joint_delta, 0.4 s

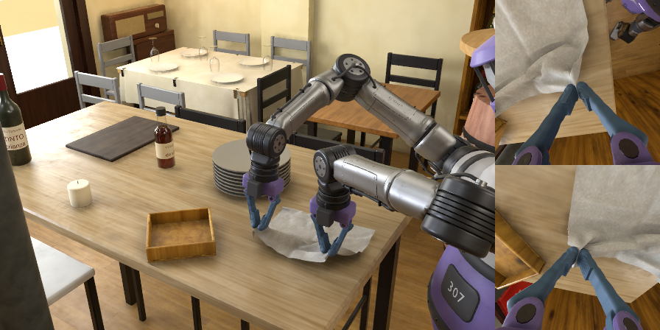R joints -49 143 48 92 121 -69 -5, 539 -249 63, 10 5 -99, -70 71 -3, 1. L joints 120 -7 -106 79 -56 76 -56, 412 -116 65, 0 -5 -100, -71 71 -3, 1. Torso joints 282. Camera 738 739 711, -16 -88 -44, -98 19 -3

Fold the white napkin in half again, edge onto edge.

R444537495485469580526501 L466504447500476478477503
